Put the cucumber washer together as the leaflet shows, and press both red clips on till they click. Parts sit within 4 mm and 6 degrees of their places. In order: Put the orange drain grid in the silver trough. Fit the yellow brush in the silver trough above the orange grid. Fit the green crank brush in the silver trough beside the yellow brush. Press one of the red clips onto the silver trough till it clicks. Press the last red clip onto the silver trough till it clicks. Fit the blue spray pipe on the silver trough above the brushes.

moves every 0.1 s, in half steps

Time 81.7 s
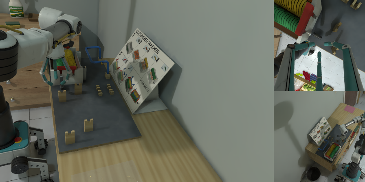C534 R431637448496599511536511407039t500474700i523513699m478513700e431559351

R515392561487504496500
R520416583485504495500
R522446597485504495500
R520474594487504496500
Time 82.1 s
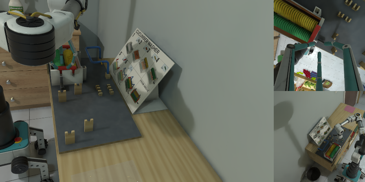C534 R435624461499600502534502406040t500474700i523513699m477513700e446556369

R516488578
R507496545495502497500
R501498521
hold
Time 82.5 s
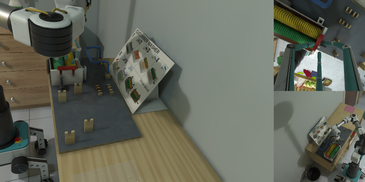C534 R437624468500600499533499406040t500474700i523513699m477513700e453556382

hold
hold
R496514505501500498500
R497528507
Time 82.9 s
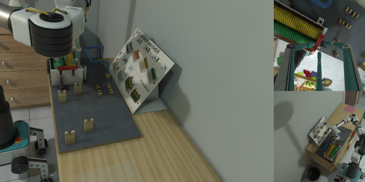C534 R437625469501600499533499406040t500474700i523513699m477513700e453557382

R497540507
R497540505
R496536503
R496530500
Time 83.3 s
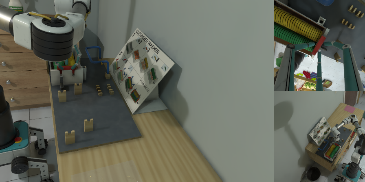C534 R437632469501600499533499406040t500474700i523513699m477513700e453560383

R496520500
hold
hold
Rt500503500i498499500m503499500
Rt500509500i493496500m507496500
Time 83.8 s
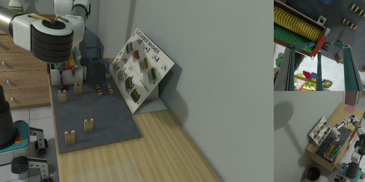C534 R437634469501600499533499406039t500474700i523513699m478513700e452561383

Rt500512500i490494500m510494500
Rt500513500i490494500m510494500
Rt500502500i499499500m505497500
Rt500507497i494495497m507495497
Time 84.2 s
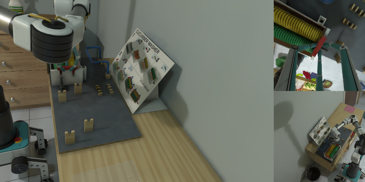C534 R437634469501600499533499406023t500483701i515510700m486510701e452561383

Rt500513494i487490494m513490493
Rt500518493i481487492m518487491
Ri484489493
Rt500519494i488488495m511488495
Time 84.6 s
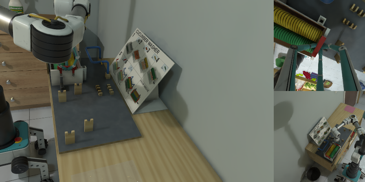C534 R437634469501600499533499406011t500484699i506508696m495508696e452561383

Rt500518494i494488496m506488496
Rm506488497
Ri495487496m505487497
hold
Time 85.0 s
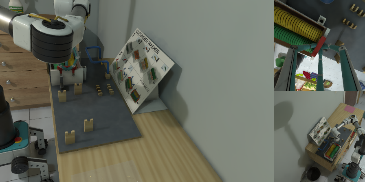C534 R437634469501600499533499406011t500483699i506508697m495508697e452561383

Ri495485496m505486496
hold
Ri496485496m504485496
hold
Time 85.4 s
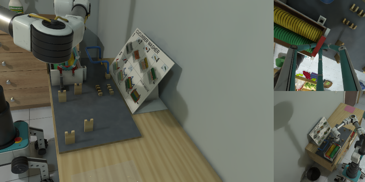C534 R437634469501600499533499406011t500482699i506507697m495508697e452561383

Rt500520493i497486497m502485497
R497488501e498488490
R497474501
R498464499504498500500i498485497m501485497
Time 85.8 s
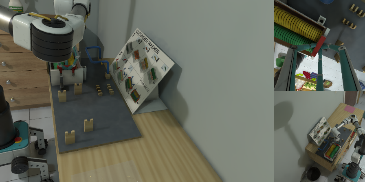C534 R437633469501600499533499406011t500482699i506507697m495507697e453560383

R499466497508496502500
R501472494511496505500
R502478492513496506500i499485497m500485498
R501484494511496505500
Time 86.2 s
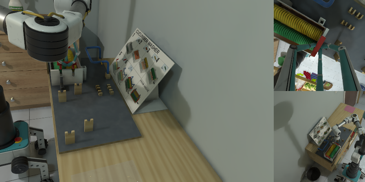C534 R437628469499600505535505406011t500481700i507506697m495506697e450558378

hold
hold
hold
hold
hold
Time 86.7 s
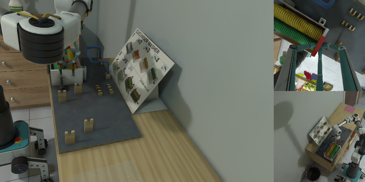C534 R437627468497600508536508407011t500481700i507506697m495506697e449558375

R499510502498502504500
R500520500496502505500
R500532500496502505500
R500534500
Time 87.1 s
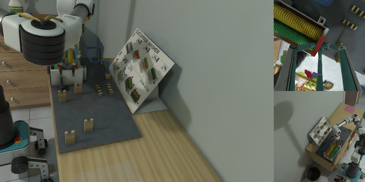C534 R438631468495600506535507406011t500481700i507506697m495506697e449559376

R497532501
R496526503
R496522503t500522492i500486497m500486497
R496518503
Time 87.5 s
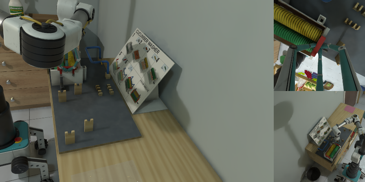C534 R438635468495600506535507406011t500482699i507506697m495506697e449561376

hold
hold
R499508502
R497502501t500520494i489491495m511490494
R497496501
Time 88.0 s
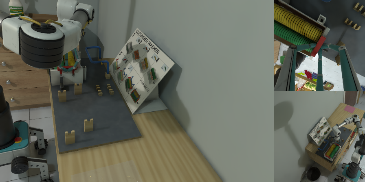C534 R437635468495600506535507407011t500482699i506506696m495507696e449562376

R497492501
hold
Ri490489495m509488495
R497494501
hold
